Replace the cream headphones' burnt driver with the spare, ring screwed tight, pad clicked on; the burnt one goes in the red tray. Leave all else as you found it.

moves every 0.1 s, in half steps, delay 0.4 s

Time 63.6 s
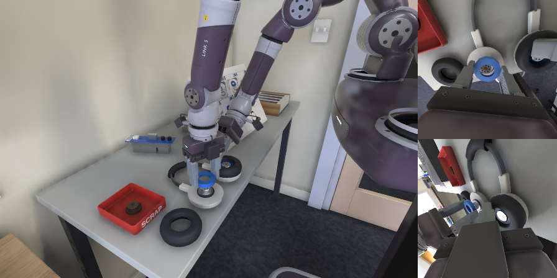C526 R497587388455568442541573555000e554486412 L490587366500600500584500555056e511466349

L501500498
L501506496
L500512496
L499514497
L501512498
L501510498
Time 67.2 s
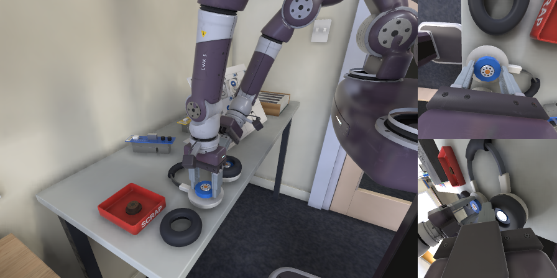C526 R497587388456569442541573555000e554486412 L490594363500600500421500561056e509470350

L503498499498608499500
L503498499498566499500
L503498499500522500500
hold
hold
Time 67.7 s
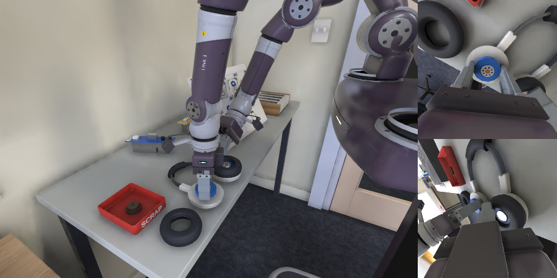C526 R497587388456569442541573555000e554486412 L490594363500600500508500600056e509470350

L500498500498500499514
L500498500498500499510
hold
hold
L503498499500492500519
L503498499500452500500
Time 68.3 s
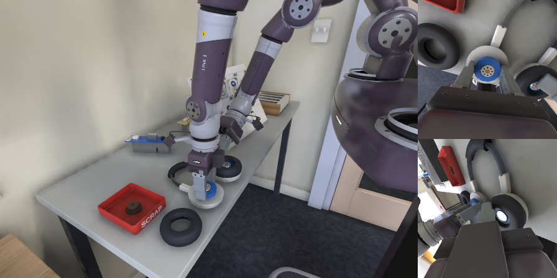C526 R498587388456569442541573555000e554486412 L490594363500600500537500593056e509470350

L501498498500406500500
L500498500500386500500
L502498501499384502500
L503498499499384502500
L503500499500384500500
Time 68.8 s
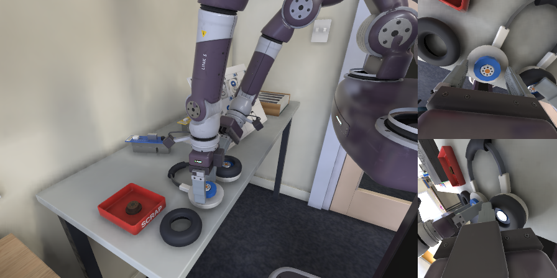C526 R498587388456568442541573555000e554486412 L491594363500600499522501598085e509470350

L500500500500382500500
L500498500500382500500
L502498501500384500500
L502498501500384500500
L500498500500384500500
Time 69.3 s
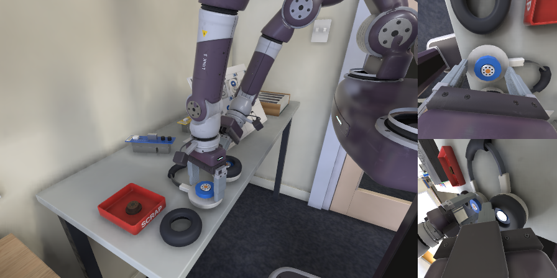C526 R498587388456568442541573555000e554486412 L491593363500600500431500572085e509470350

L501498498500384500500
L501498498500384500500
L502498501500384500500
L502498501500384500500
L503500499500382500500
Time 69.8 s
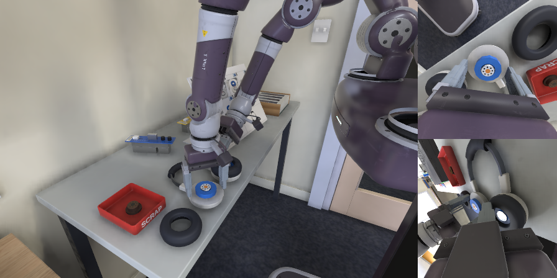C526 R498587388456568442541573555000e554486412 L491593363500600500409500458085e509470349

L503500499500382500500
L501500498500384500500
L500498500500384500500
L500498500500386500500
L502498501499406502500
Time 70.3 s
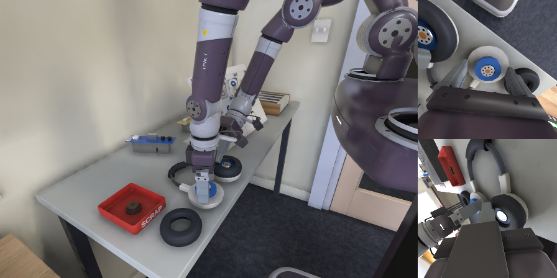C526 R498587388456568442541573555000e554486412 L491593363500600500498500400085e509470349

L503500499499432502460
L503500499500462500460
L500498500500488500460
L500498500500500500490
L500498500500508500490
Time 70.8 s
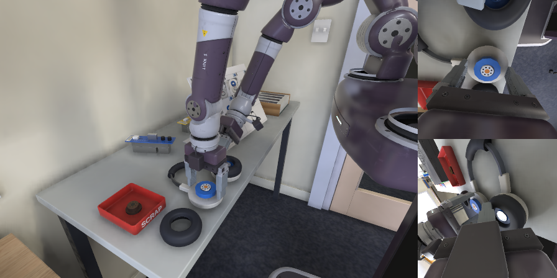C526 R498587388456568442541573555000e554486412 L491593363500600500581500442085e509470350

L500498500500548500490
L500498500500592500500
L500498500500608500500
L500498500500612500500
L500498500500612500500
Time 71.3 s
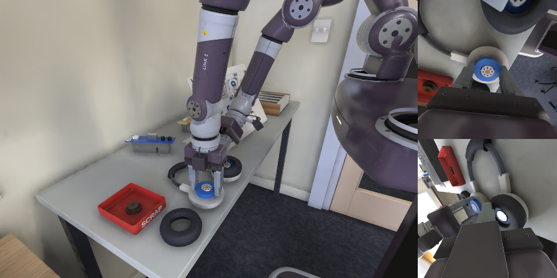C526 R498587388456568442541573555000e554486412 L491593363500600500593500462056e509470350

L500498500500612500500
L500498500500612500500
L500498500500612500500
L499498502498612499500
L499498502498612499500
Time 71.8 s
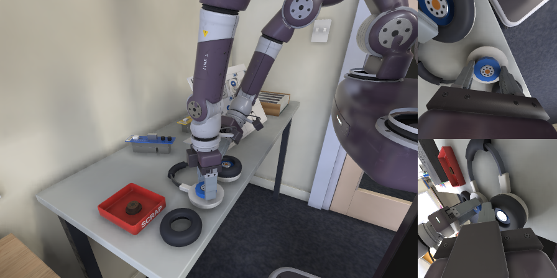C526 R498587388455569442542573554000e554486412 L491593363500600500519500402056e509470350

L499498502500612500500
L502498501500612500500
L502498501500612500500
L502498501501612498500
L502498501501612498500
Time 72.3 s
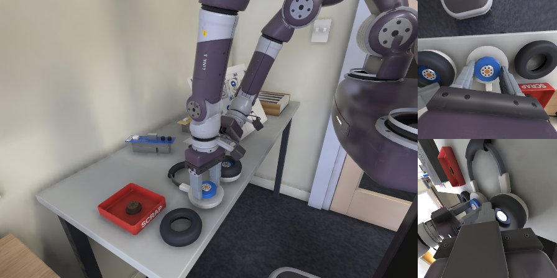C526 R498587388455569443542573555000e554486412 L491594363500600499423500436056e509470350

L504498501501612498500
L504498501501612498500
L504498501499612497500
L504500501498612499500
L504500500499612497500
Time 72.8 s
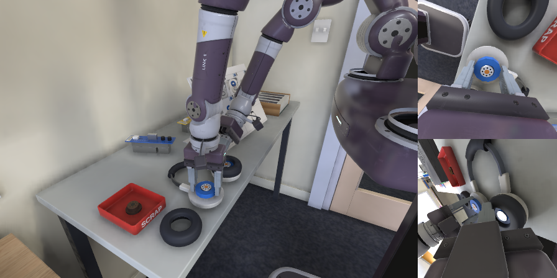C526 R498587389455569443542573555000e554486412 L491594363500600500407500537056e509470349

L504500500499612497500
L504500500498604499500
L504500500498564499500
L503500499498522499500
hold
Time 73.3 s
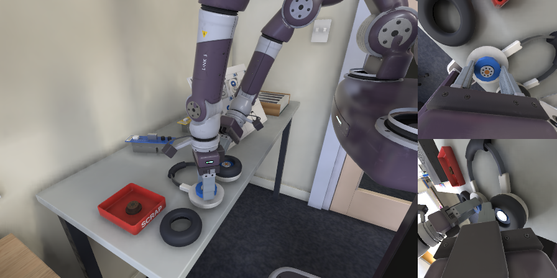C526 R498587389456569443542573555000e554486412 L490594363500600500488500599056e509470349

hold
L503500499500498500515
L503500499500498500510
L503498499498500499500
hold
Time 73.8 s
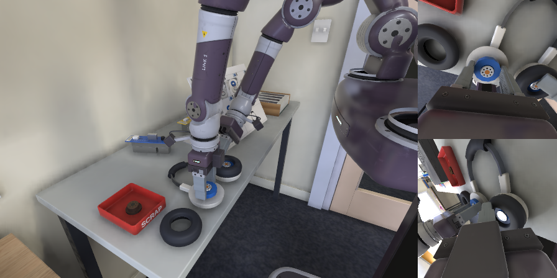C526 R498587389456569442541573555000e554486412 L491594363500600500538500593056e509471350

L501498498500492500518
L501500498500450500500
L501498498500406500500
L503498499499386502500
L503498499499384502500
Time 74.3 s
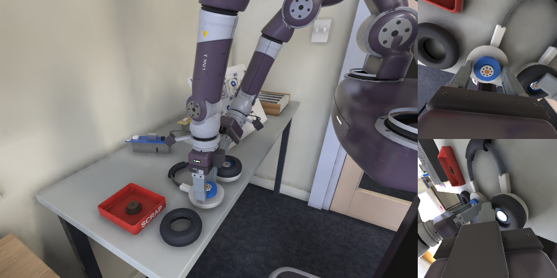C526 R498587389456569442541573555000e554486412 L491594363500600499538500593066e509471350

L500500500500384500500
L500500500500382500500
L503498499500384500500
L503498499500384500500
L503500499500384500500
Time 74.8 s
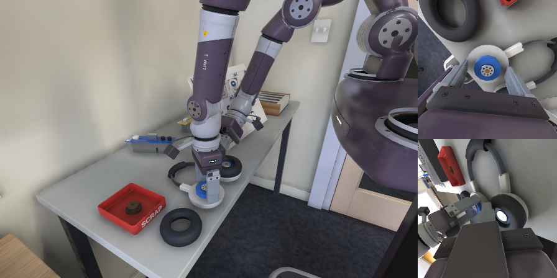C526 R498587389456569442541573555000e554486412 L491594363500600499458500591084e510470350

L503500499500384500500
L501498498500382500500
L501498498500382500500
L501500498500384500500
L503500499500384500500
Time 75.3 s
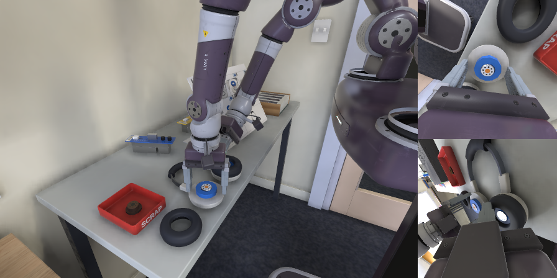C526 R498587389456569442541573555000e554486412 L491594363500600500400500502084e510471349

L503498499500384500500
L501498498500384500500
L501498498500384500500
L501500498500384500500
L500500500500384500500
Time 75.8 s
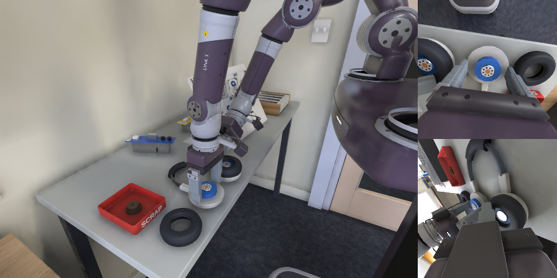C526 R498587389456569442541573555000e554486412 L491594363500600500445500417084e510471349

L500498500499386502500
L500498500499406502500
L501500498500430500460
L501500498500462500460
L501500498502488501460
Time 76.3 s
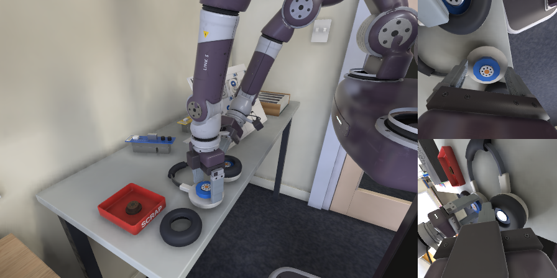C526 R498587389456569442541573555000e554486412 L491594363501600500560499420084e510471349

L501498498500500500460
L501498498500510500490
L500498500500548500490
L500498500500590500490
L500498500500610500500
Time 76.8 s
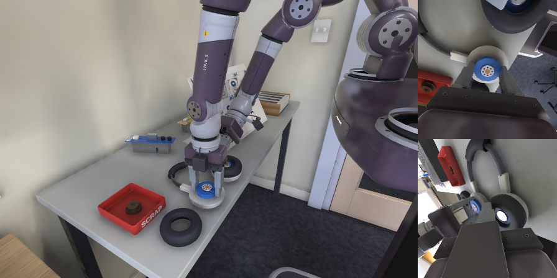C526 R498587389456569442542573555000e554486412 L491594363500600499593500463056e510471349

L500498500500612500500
L500498500500612500500
L500498500501612498500
L500498500501612498500
L502498501501612498500
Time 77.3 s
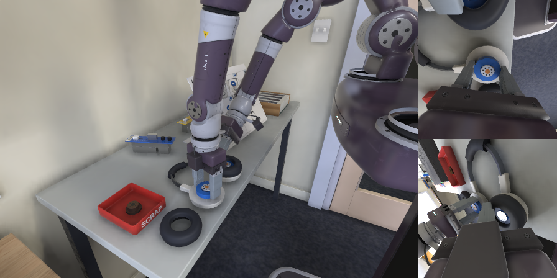C526 R498587388456569442541573555000e554486412 L491594363500600499558499419056e510471349

L502498501501612498500
L502498501501612498500
L502498501501612498500
L502498501501612498500
L502498501501612498500
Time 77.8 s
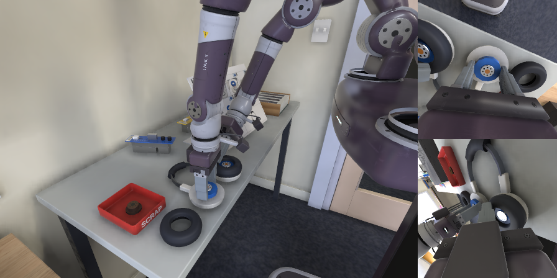C526 R498587388455569442542573555000e554486412 L491594363500600499456499410056e510471349

L502498501501610498500
L502498501501610498500
L502498501499612497500
L502498501499612497500
L502498501499612497500
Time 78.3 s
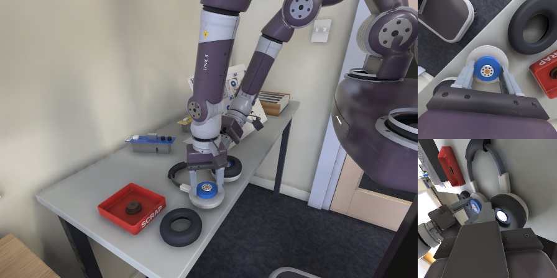C526 R498587388456569443542573555000e554486412 L491594363499600500400499496056e510471349

L502498501499612497500
L502498501498612499500
L502498501498612499500
L502498501498604499500
L502498501498564499500
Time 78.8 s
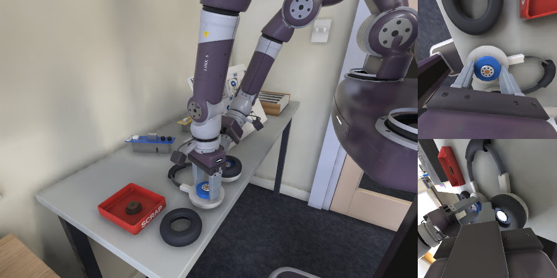C526 R498587389456569443542573555000e554486412 L491594363500600500448500585056e510471349

L502498501498522499500
hold
hold
L502498501500500500515
L502498501499500502510
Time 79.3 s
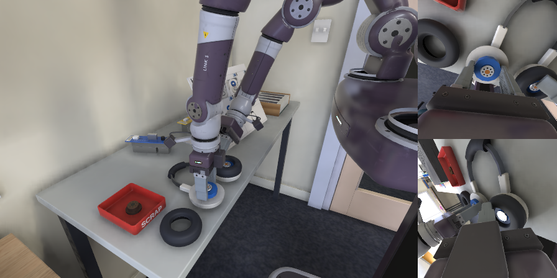C526 R498587389456569443542573555000e554486412 L491594363500600500536500593056e510471349

hold
L503500499498498499500
L501500498498490499519
L501498498500450500500
L501498498500406500500
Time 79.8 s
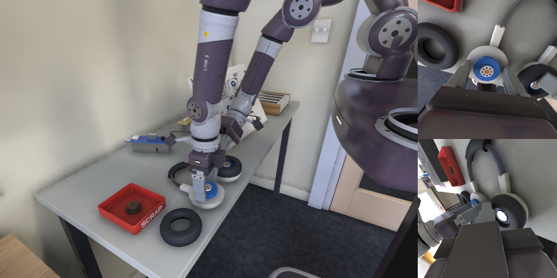C526 R498587389456569442542573555000e554486412 L491594363500600500538500592066e510471349

L501498498500386500500
L500498500500384500500
L500500500500384500500
L503500499499382502500
L503498499499382502500
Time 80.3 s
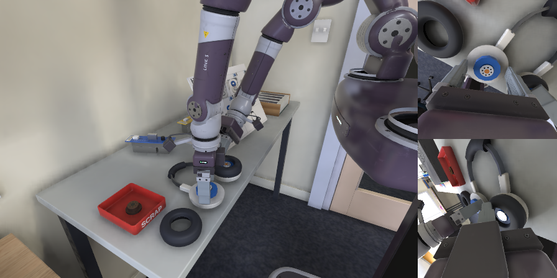C526 R498587389455569442542573555000e554486412 L491594363500600499501501600085e510471349

L501498498500384500500
L501500498500384500500
L501500498500384500500
L500500500500384500500
L500500500500384500500
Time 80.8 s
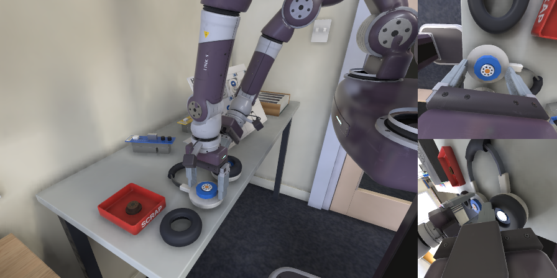C526 R498587389455569442542573555000e554486412 L491594363500600499416500554085e510471349

L503498499500384500500
L501498498500384500500
L500498500500384500500
L500500500500382500500
L500500500499382502500
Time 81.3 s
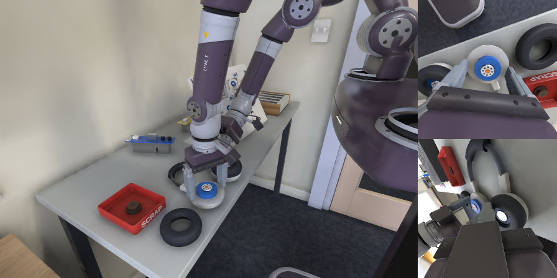C526 R498587389455569442542573555000e554486412 L491594363500600500420500439085e510471349

L501498498499384502500
L501498498500384500500
L501498498502388501500
L503500499499406502500
L503500499500430500460
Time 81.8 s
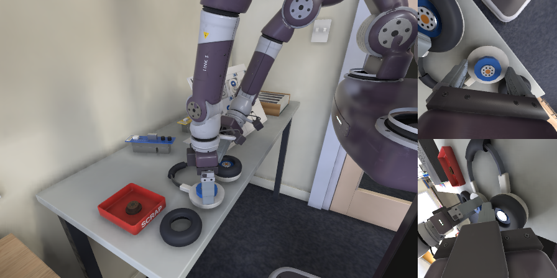C526 R498587389455569442542573555000e554486412 L491594363500600499520499402085e510471349

L500498500500462500460
L500498500500488500460
L500500500500500500460
L500498500500508500490
L500498500500546500490
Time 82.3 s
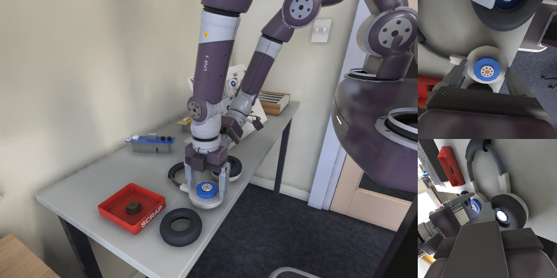C526 R498587389455569442542573555000e554486412 L491594363500600499588499453085e510471349

L503500499500588500490
L502500501500606500500
L502500501501608498500
L502500501501608498500
L502500501501608498500
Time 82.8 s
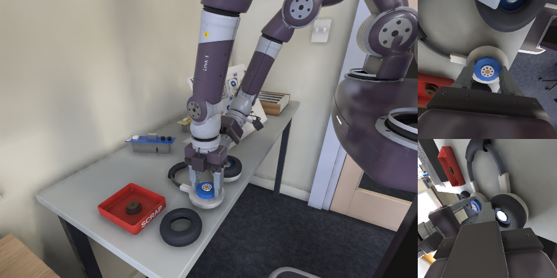C526 R498587388455569442542573555000e554486412 L491594363500600499586499450056e510471349

L502500501501608498500
L502500501501610498500
L502500501501610498500
L502500501501608498500
L502500501501608498500
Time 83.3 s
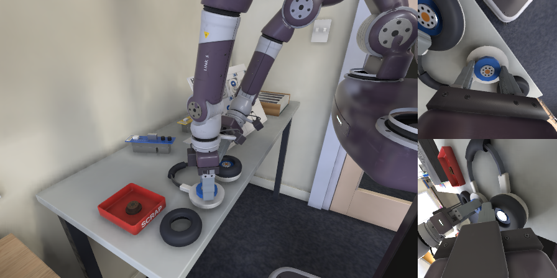C526 R498587388455569443542573555000e554486412 L491594363500600499512499401056e510471349

L502500501501608498500
L502500501501608498500
L502500501501608498500
L502500501499608497500
L502500501499608497500
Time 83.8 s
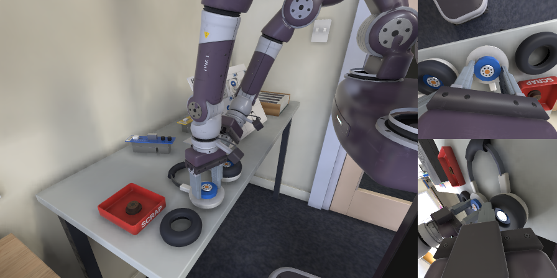C526 R498587388455569443542573555000e554486412 L491594363500600499420499439056e510471349

L504500501499608497500
L504500501499606497500
L504500501499594497500
L504500501499578497500
L504500501498562499500
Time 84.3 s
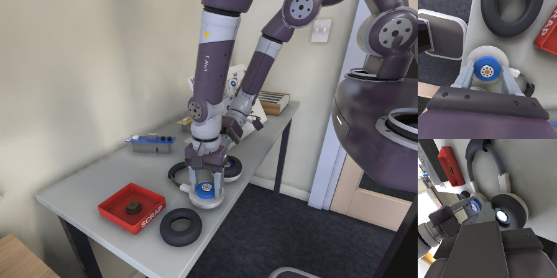C526 R498587389455569443542573555000e554486412 L491594363499600500412500547056e510471349

L504500500498544499500
L504500500498526499500
hold
hold
L507500498499506497514
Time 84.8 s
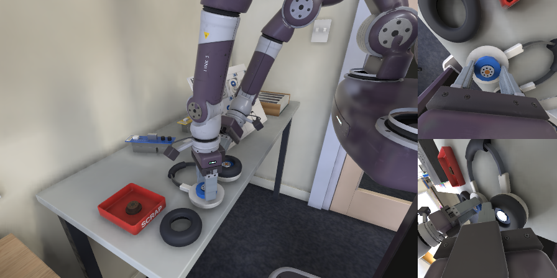C526 R498587389455569443542573555000e554486412 L491594363500600500467500595056e510471349

L507500498499504497512
L503498499498502499500
hold
L501496498
L501478498
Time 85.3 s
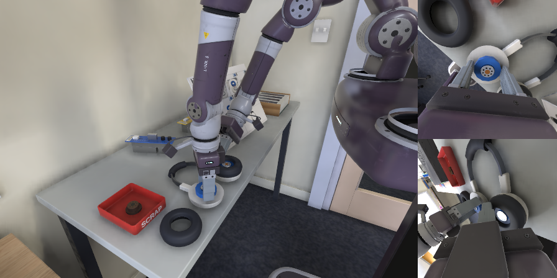C526 R498587389456569443542573555000e554486412 L491594363500600500482500598070e510471349

L498460495500496500482
L490460469500482500500
L481470437500466500500
L475484418500456500500
L471498410500450500500
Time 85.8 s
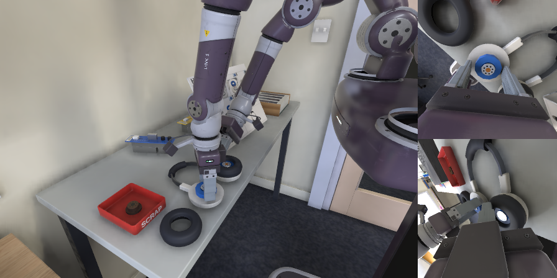C526 R498587389456569443542573555000e554486412 L491592363500600499483501598068e511470349

L471504410500448500500
L476506416498452499500
L483510436498464499500
L490516458497476501500
L495512479
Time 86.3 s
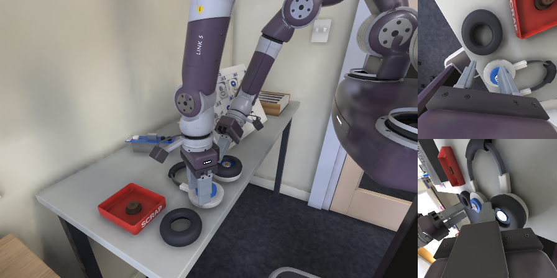C526 R498587389456569443542573555000e554486412 L486586347500600500452500588050e507463336

hold
L501500498500500500500
hold
hold
L503516499
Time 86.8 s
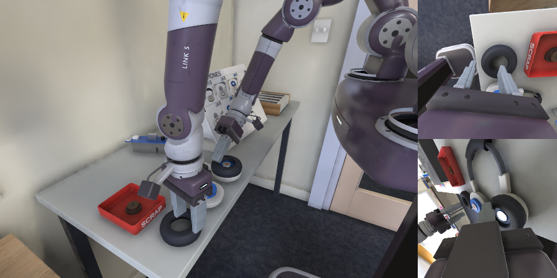C526 R498587389456569443542573555000e554486412 L482589333500600500429500571050e503465327

L505532498
L505532498
L503524499
L503512499
hold
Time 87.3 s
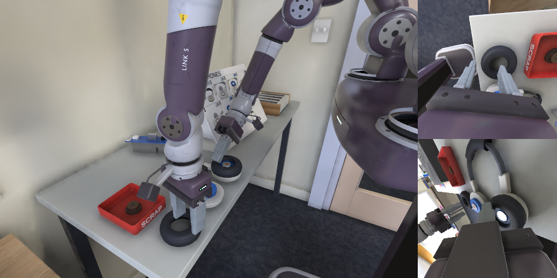C526 R498587389456569443542573555000e554486412 L482590332500600500429500571050e502467327

hold
L501500498500500500460
L501500498500500500460
L500498500500500500468
hold
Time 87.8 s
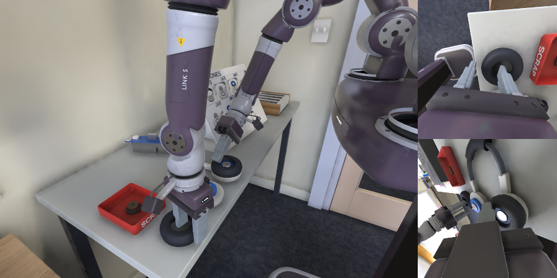C526 R498587389456569443542573555000e554486412 L483596332500600500429501571050e500471327

hold
hold
L501476498
L502452501
L513436518500496500500
L523434536500492500500
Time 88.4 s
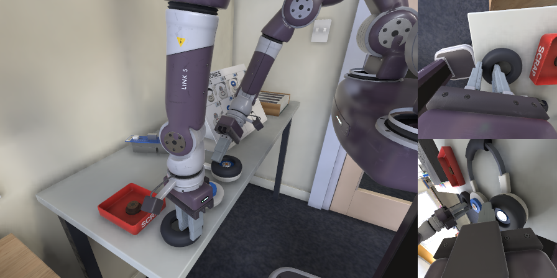C526 R498587389456569443542573555000e554486412 L482596332500600500429501571026e500471327

L534454557501490498500
L544478576501488498500
L550496583501488498500
L552506579501488498500
L539514561501490498500
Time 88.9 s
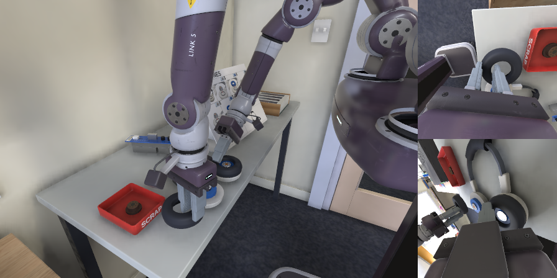C526 R498587389456569443542573555000e554486412 L485583336499600500427500568026e507460329

L524520539503494499500
L513514518503496499500
hold
hold
hold
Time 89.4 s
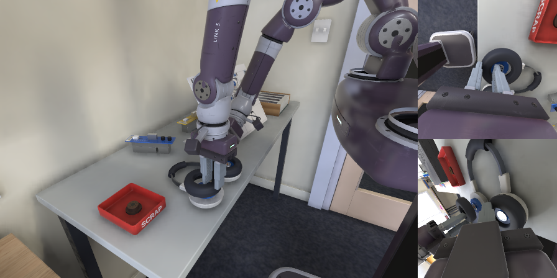C526 R498587389455569442542573555000e554486412 L496582356500600499420501560026e515459343

L500508500
L498516499
L498516499
L500514500
L500514500
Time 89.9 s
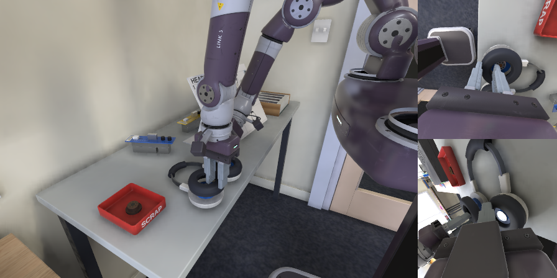C526 R498587389456569442542573555000e554486412 L498584358501600500419501559026e515461345

L500514500
hold
hold
hold
L501504498
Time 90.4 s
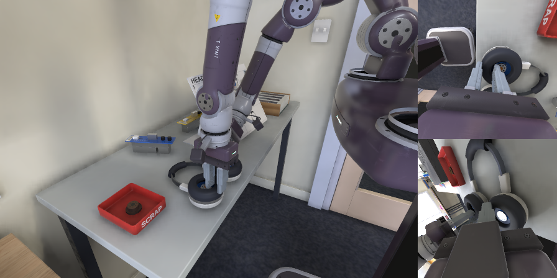C526 R498587389456569442542573555000e554486412 L497588359501600500419501559026e513465346

L501508498
L502512501
L502514501
hold
hold
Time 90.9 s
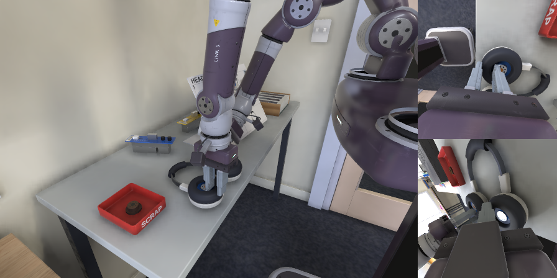C526 R498587389455569442542573555000e554486412 L497590358500600500419501559026e513466347

R505498498 L502510501
R507486498 L502508501
R504476500 L502504501
R506476500 L502502501
R504486501 L502498501
